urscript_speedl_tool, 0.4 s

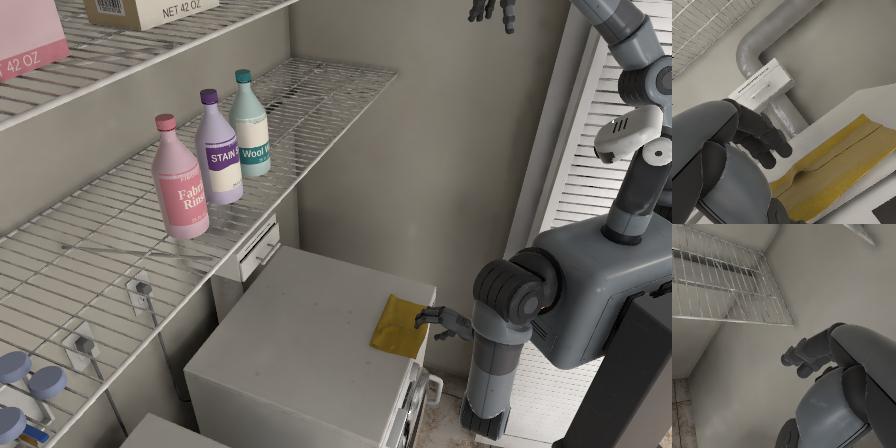R 349 263 1142, 0 100 0, -38 0 92, 96, tips 17 -13 122, 29 106 124, 6 107 125, -18 107 121. L 281 1073 979, -61 75 27, 69 67 -29, 62, tips 17 -7 124, 27 -86 125, 6 -86 125, -16 -86 121. Camera 1955, 0 58 81, 100 -1 0

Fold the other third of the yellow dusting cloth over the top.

speedl(in_tool([0.000, 0.000, 0.000, 0.00, 0.00, 0.00]), a=5) # right
rq_move(0) # right
set_thumb([0.000, 0.000, 0.000]) # right
set_index([0.000, 0.000, 0.000]) # right
set_middle([0.000, 0.000, 0.000]) # right
set_ring([0.000, 0.000, 0.000]) # right
speedl(in_tool([0.005, 0.011, 0.066, 0.25, -0.01, 0.01]), a=5) # left
rq_move(90) # left
set_thumb([0.000, 0.000, 0.000]) # left
set_index([0.000, 0.000, 0.000]) # left
set_middle([0.000, 0.000, 0.000]) # left
set_ring([0.000, 0.000, 0.000]) # left
